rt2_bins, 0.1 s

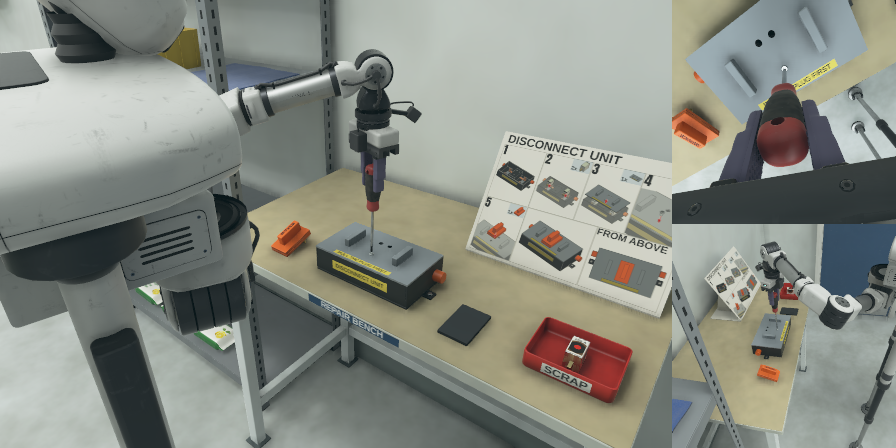R 663 191 239, 1 0 -100, -7 -100 0, 31. Base. Camera 100 -541 649, 47 74 -48, 83 -55 -3

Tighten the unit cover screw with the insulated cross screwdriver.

0 128 128 128 127 128 172 205 128 128 128
